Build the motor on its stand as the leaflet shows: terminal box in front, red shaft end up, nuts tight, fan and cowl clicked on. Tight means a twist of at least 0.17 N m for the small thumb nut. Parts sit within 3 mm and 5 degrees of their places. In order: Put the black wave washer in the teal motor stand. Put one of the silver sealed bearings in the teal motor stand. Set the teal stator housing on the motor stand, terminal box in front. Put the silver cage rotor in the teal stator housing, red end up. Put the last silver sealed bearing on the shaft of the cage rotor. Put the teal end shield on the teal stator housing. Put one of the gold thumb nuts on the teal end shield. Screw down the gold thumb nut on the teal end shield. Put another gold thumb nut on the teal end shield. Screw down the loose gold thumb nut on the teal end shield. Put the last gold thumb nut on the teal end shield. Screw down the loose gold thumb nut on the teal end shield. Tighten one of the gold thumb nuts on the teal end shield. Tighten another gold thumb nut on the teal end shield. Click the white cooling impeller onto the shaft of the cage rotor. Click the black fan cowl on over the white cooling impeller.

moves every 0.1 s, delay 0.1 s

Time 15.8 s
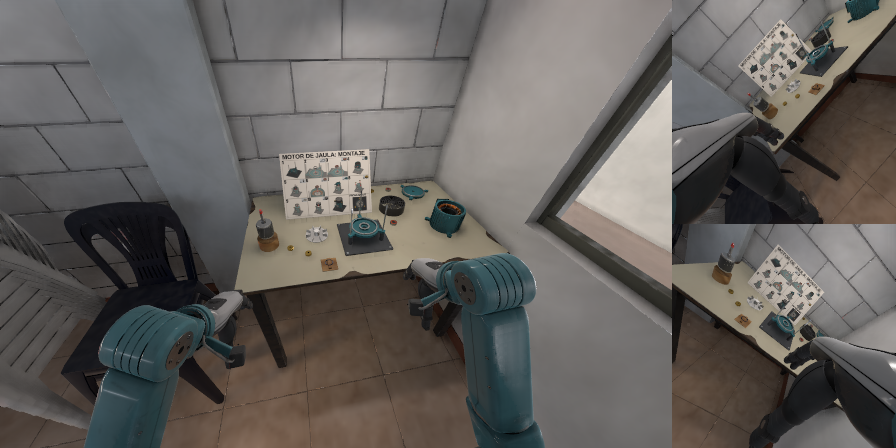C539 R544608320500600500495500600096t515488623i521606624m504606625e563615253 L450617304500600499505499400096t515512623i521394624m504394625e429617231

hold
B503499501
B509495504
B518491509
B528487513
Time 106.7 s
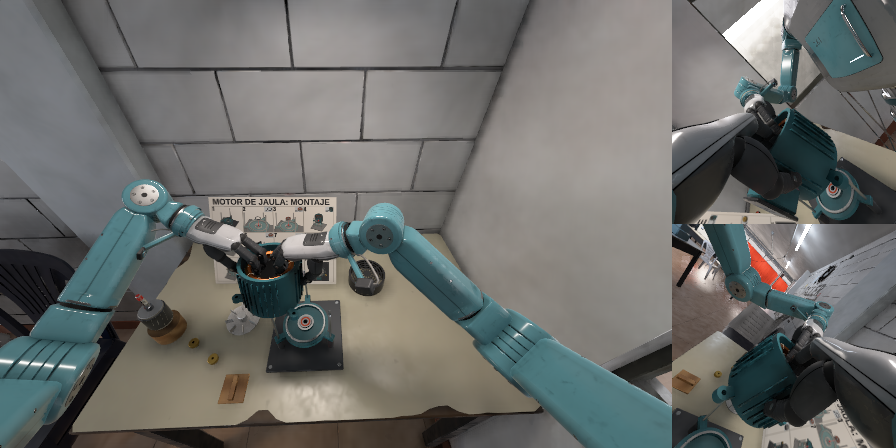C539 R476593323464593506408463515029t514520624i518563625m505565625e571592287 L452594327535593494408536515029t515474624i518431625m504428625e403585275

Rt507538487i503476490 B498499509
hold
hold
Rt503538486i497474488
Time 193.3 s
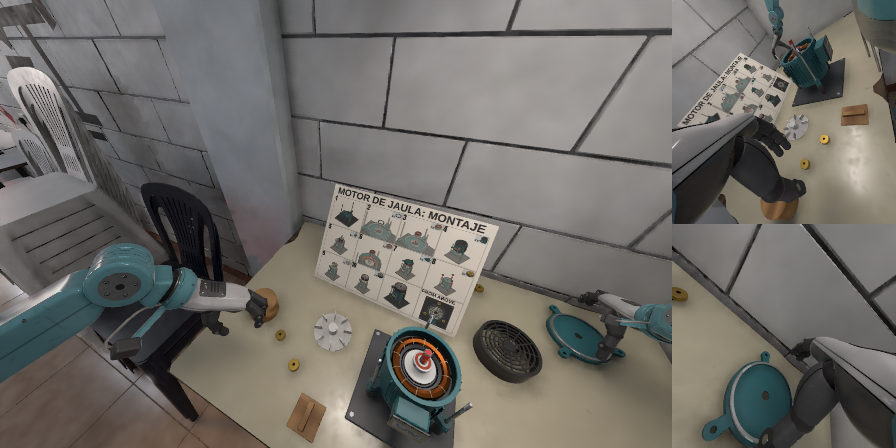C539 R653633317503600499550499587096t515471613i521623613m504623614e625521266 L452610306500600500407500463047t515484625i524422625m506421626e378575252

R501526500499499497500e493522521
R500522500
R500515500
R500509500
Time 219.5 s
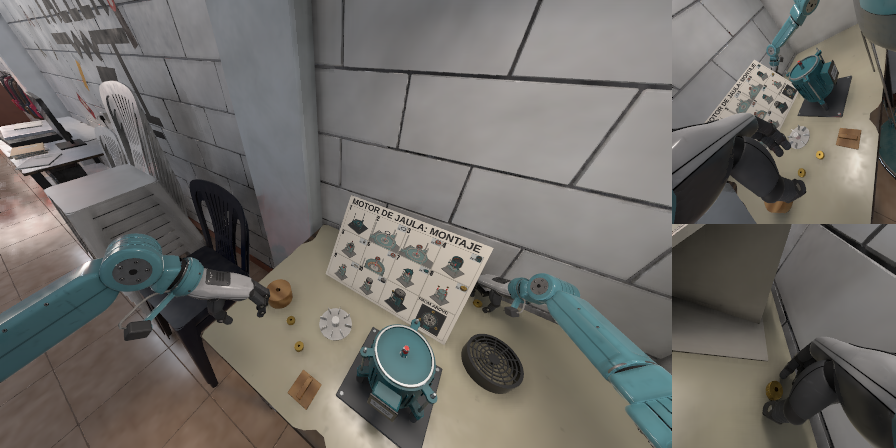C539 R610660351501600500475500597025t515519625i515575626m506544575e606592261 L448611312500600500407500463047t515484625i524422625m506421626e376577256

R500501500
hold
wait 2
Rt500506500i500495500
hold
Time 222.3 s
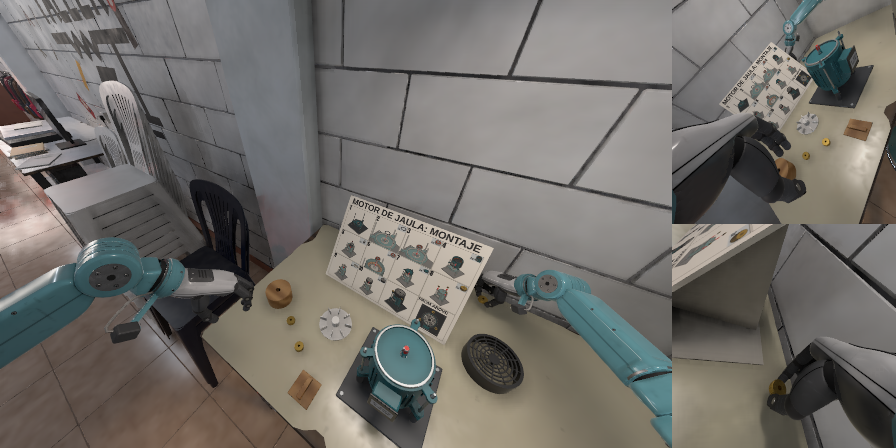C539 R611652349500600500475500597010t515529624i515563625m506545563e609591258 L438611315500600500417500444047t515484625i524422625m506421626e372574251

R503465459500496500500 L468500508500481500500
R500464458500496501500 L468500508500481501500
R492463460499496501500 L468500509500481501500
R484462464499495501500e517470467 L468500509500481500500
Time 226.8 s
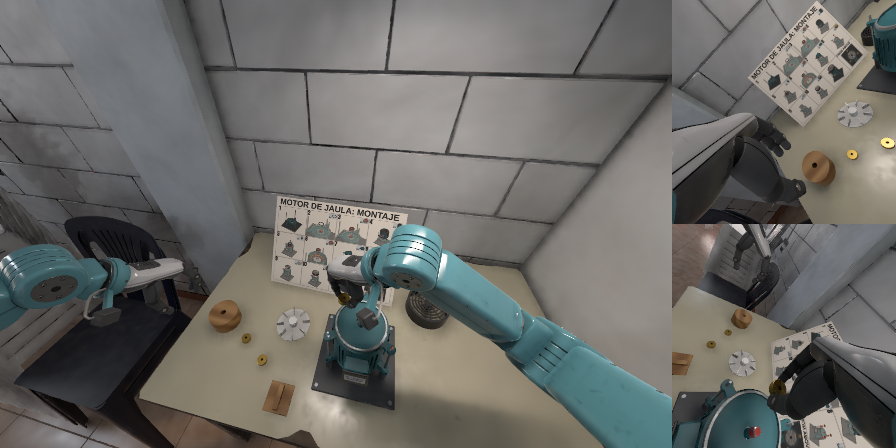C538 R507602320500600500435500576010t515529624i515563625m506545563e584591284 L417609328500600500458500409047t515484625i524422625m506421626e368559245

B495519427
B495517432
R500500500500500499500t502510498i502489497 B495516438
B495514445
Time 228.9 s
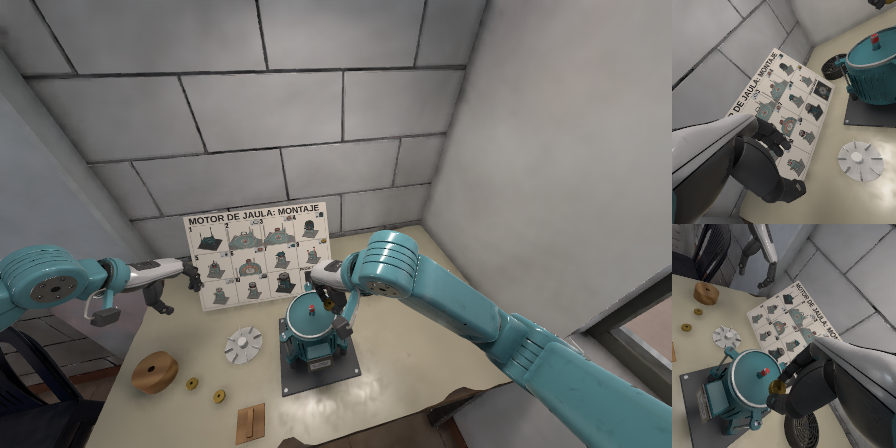C539 R494605314501600500432501573010t516529624i516563625m506545563e573594286 L413612321500600500461500408047t515484625i524422625m506421626e367561237

R458502486e471484517
R464505488e473492508
R473509490
R484513494
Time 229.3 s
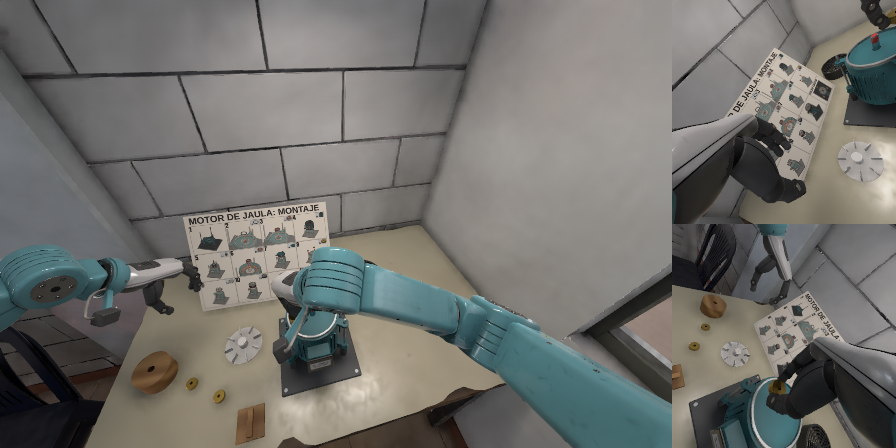C539 R477606308501600500432501573010t516529624i516563625m506545563e560589291 L413612321500600500461500408047t515484625i524422625m506421626e367561237

R493515497
R497512498
R500508499
R500504500
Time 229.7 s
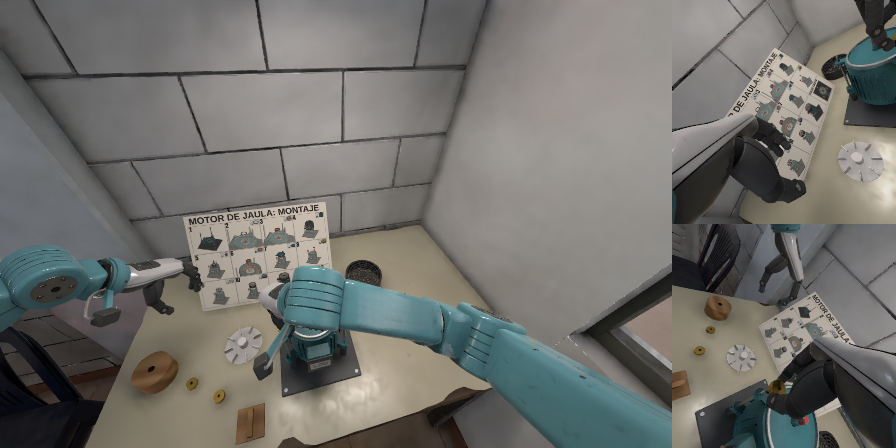C539 R473612306501600500432501573010t516529624i516563625m506545563e557592290 L413612321500600500461500408047t515484625i524422625m506421626e367561237

hold
R500500500500499500500
hold
hold
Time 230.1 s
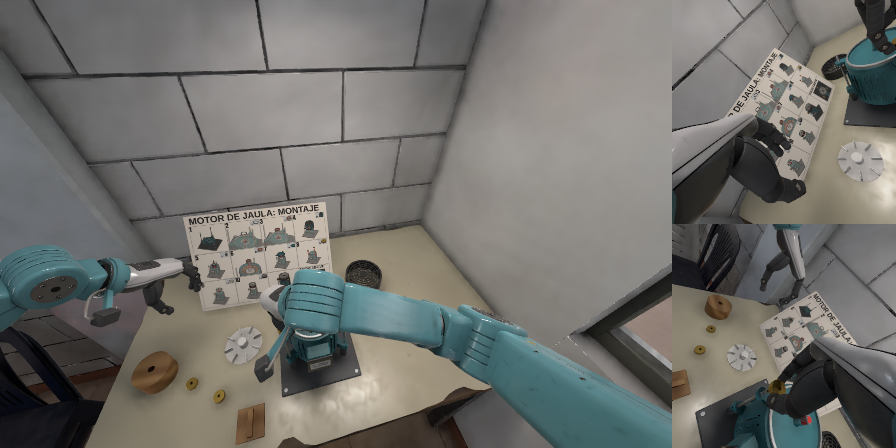C539 R473613306501600500431500573010t516529624i516563625m506545563e558592289 L413612321500600500461500408047t515484625i524422625m506421626e367561237

hold
R499502500
R497504499
R497504499
R498502499
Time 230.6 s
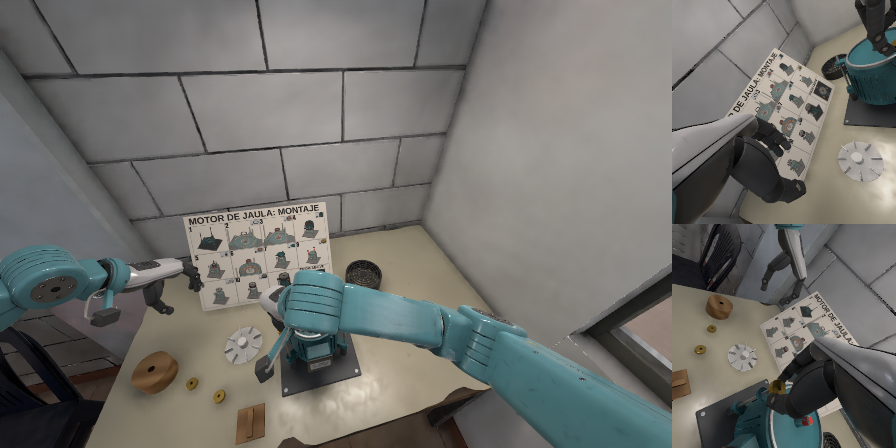C539 R472614306501600500431500573010t516529624i516563625m506545563e557592289 L413612321500600500461500408047t515484625i524422625m506421626e367561237

hold
hold
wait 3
R500501500
R500502499
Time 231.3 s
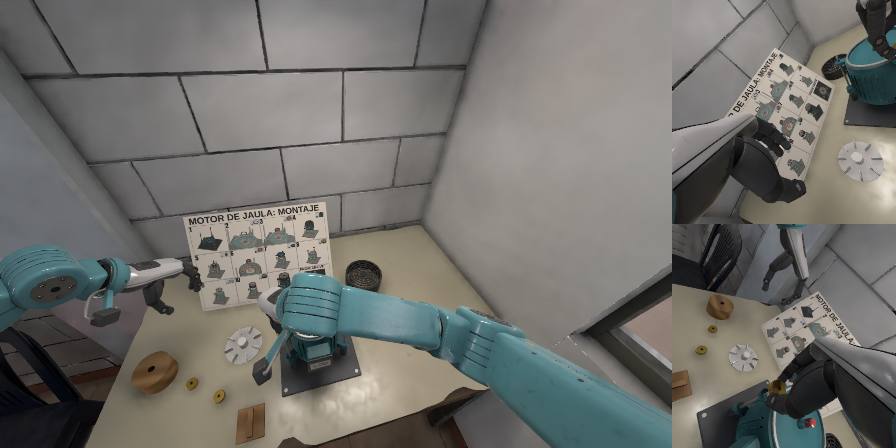C539 R472614306501600500431500573010t516529624i516563625m506545563e557593289 L413612321500600500461500408047t515484625i524422625m506421626e367561237

R500503499
R500503500
R500503500
R500503500
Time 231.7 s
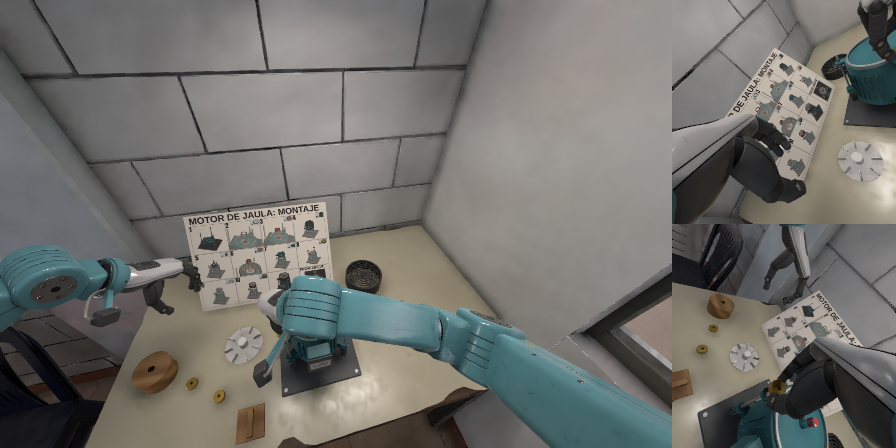C539 R472616305501600500431500573010t516529624i516563625m506545563e557593288 L413612321500600500461500408047t515484625i524422625m506421626e367561237

R500504500
R500504500
R500504500
R499504500
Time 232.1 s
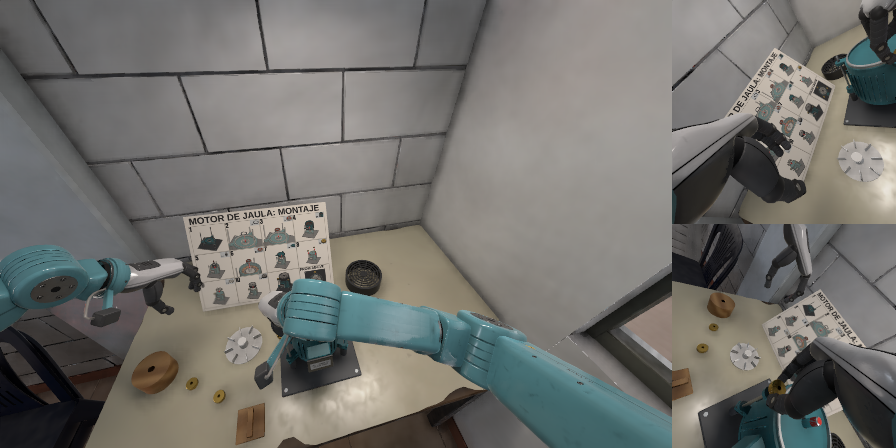C539 R472617305501600500431500573010t516529624i516563625m506545563e558594288 L413612321500600500461500408047t515484625i524422625m506421626e367561237

R499504500
R500503499
R500504499
R500504500
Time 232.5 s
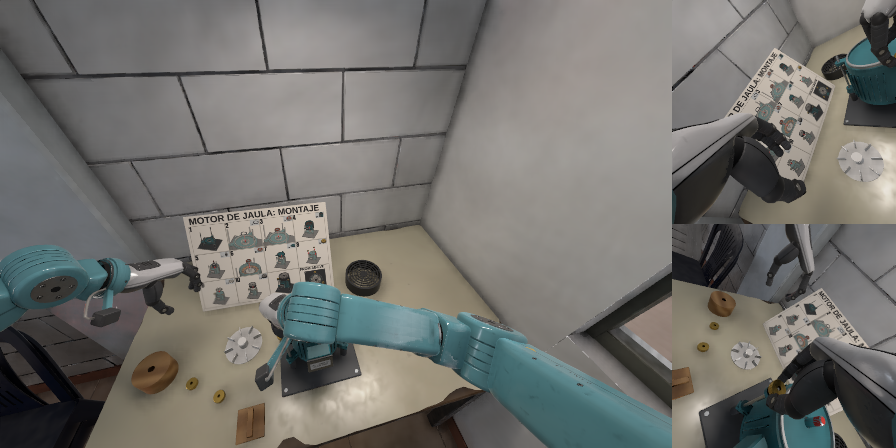C539 R472619305501600500431500573010t516529624i516563625m506545563e558594287 L413612321500600500461500408047t515484625i524422625m506421626e367561237

R500503500
R500500500
hold
hold
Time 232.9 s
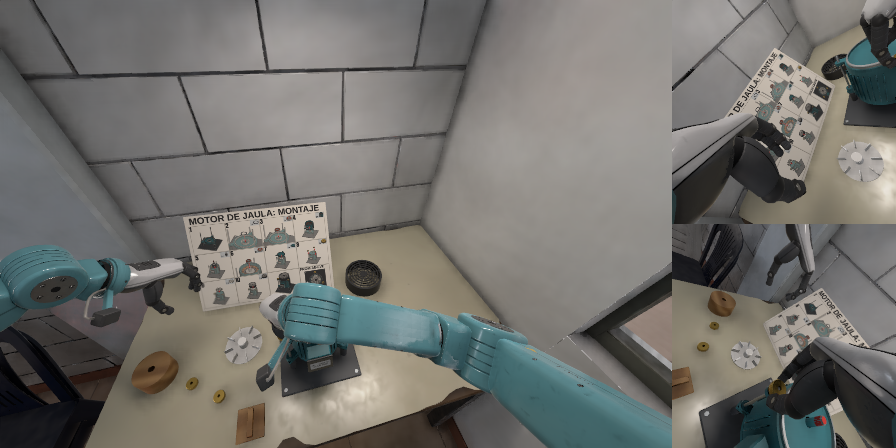C539 R472619305501600500431500573010t516529624i516563625m506545563e558595287 L413612321500600500461500408047t515484625i524422625m506421626e367561237

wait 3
Rt500507498i501493498
Rt500502500i500498500
R499500500t500499500i500501500
Rt500499500i500501500
R500500500t500498500i500502500
Rt500498500i500503500
Rt500496500i500505500m500500502
Rt500497500m500499507
Rt500499500m500498508
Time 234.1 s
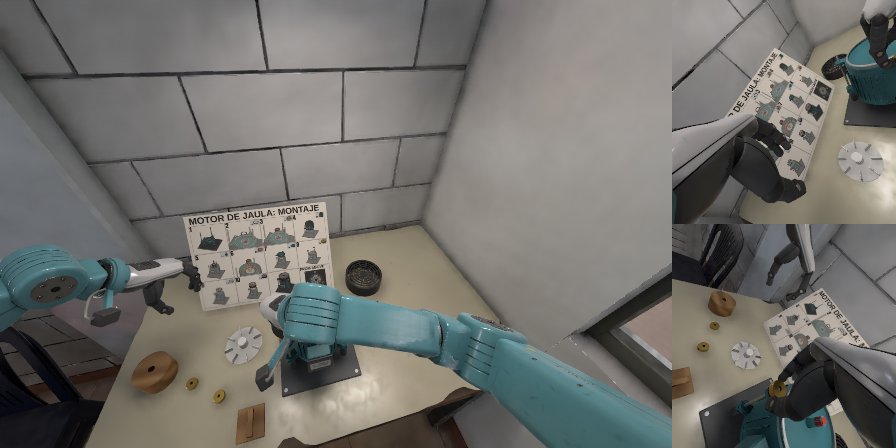C539 R472619305501600500431500573017t515524625i516568626m506545564e558594287 L413612321500600500461500408047t515484625i524422625m506421626e367561237

Rm500499507
Rm500500505
Rm500500502
R500501500m500500502
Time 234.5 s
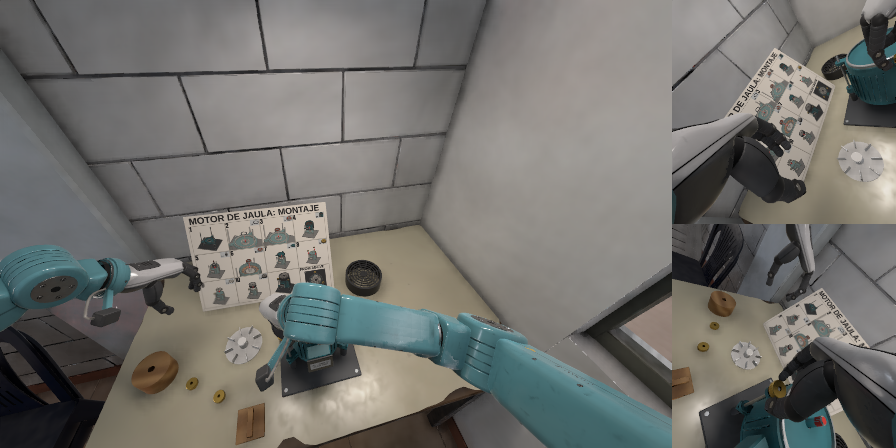C539 R472619305501600500431500573018t515524625i516570626m506543573e558594287 L413612321500600500461500408047t515484625i524422625m506421626e367561237

hold
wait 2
Rt500505500i500495500
Rt500506500i500494500
Rt500506500i500494500
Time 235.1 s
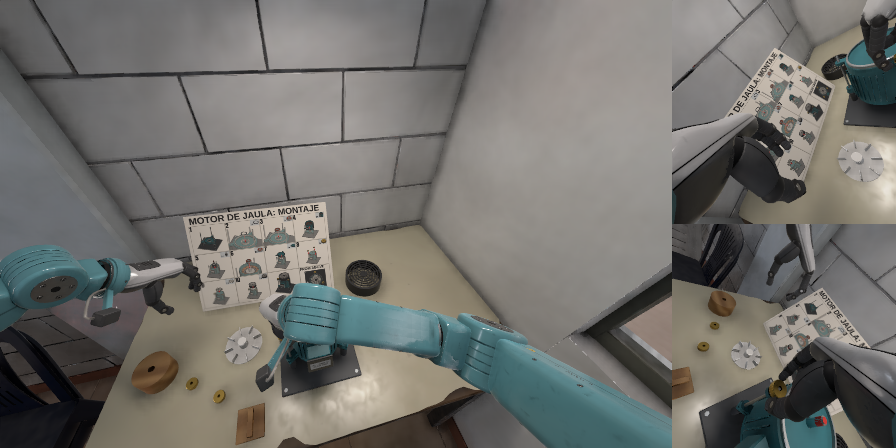C539 R472619305501600500431500573016t515525625i516569626m507543574e558595287 L413612321500600500461500408047t515484625i524422625m506421626e367561237

Rt500501500i500494500
hold
R500501500t500505498i500495498
Rt501510497i501492497m500500497
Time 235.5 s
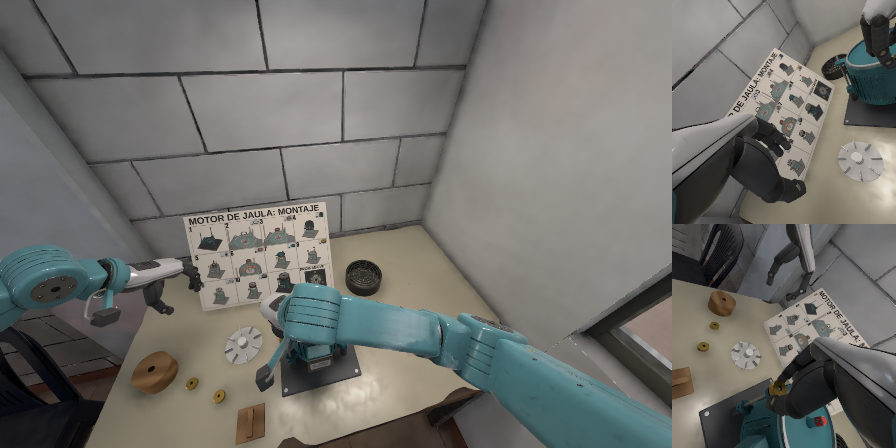C539 R472619305501600500431500573011t515527625i515564626m507543574e558595287 L413612321500600500461500408047t515484625i524422625m506421626e367561237

Rt501511497
Rt500509498m500500497
Ri501492498m500500497
Rm500500497
Rm500500497
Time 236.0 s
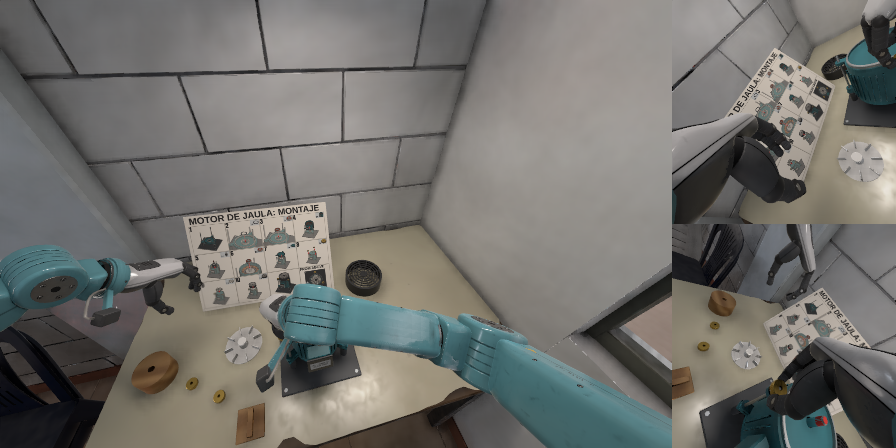C539 R472619305501600500431500573010t515529624i515563625m507543570e558595287 L413612321500600500461500408047t515484625i524422625m506421626e367561237

hold
Rm500500497
hold
Rm500500497
hold
